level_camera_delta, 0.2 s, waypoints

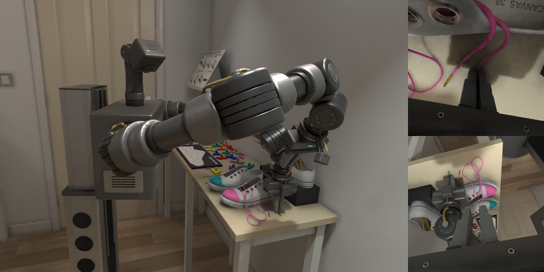R 247 248 700, -19 82 55, -94 0 -33, 12. L 293 495 869, 0 100 0, 98 0 22, 2. Base. Camera 507, 1 25 97, 100 -4 0

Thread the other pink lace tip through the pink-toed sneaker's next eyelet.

R501500500 L500497501500500500498 B500500500
